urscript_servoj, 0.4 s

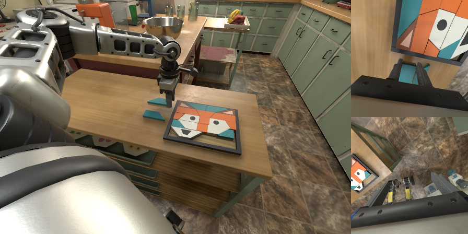R joints 109 40 -79 79 -79 115 -137, 479 -236 314, 0 0 -100, 0 -100 0, 110. L joints 103 64 -115 98 -86 76 -33, 443 350 62, 0 0 -100, -91 -42 0, 36. Torso joints 320. Base. Head 39 46. Camera 103 51 434, 54 44 -72, 63 -78 0
servoj([1.9039, 0.6971, -1.3765, 1.3773, -1.3795, 2.0141, -2.3930]) # right
rq_move(0) # right
servoj([1.7927, 1.1193, -1.9996, 1.7040, -1.4991, 1.3314, -0.5813]) # left
rq_move(171) # left
set_torso([0.320])
set_base([0.000, 0.000, 0.0000])
set_head([0.6787, 0.8011])

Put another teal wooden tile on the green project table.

servoj([1.9017, 0.6985, -1.3773, 1.3803, -1.3804, 2.0119, -2.3921]) # right
servoj([1.7400, 1.0984, -2.0575, 1.6666, -1.5225, 1.2295, -0.5952]) # left
rq_move(194) # left
set_torso([0.321])
set_base([0.000, 0.000, -0.0002])
set_head([0.6757, 0.8005])
